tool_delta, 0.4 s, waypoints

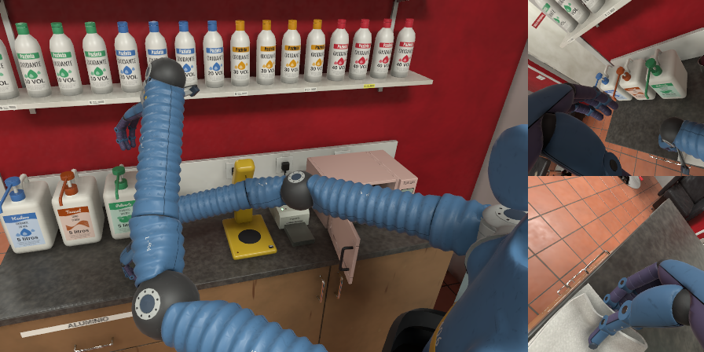R -382 941 935, 21 97 8, -91 23 -34, 14, tips 15 14 144, 23 44 142, 6 44 143, -11 44 137. L -292 444 899, 0 100 0, 87 0 -49, 116, tips 15 27 139, 23 -111 142, 6 -111 142, -10 -112 137. Camera 1821, 1 50 87, 100 -3 0

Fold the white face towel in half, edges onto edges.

R500499503500500500486t501513501i498495497m500498498r500498500 L501500500
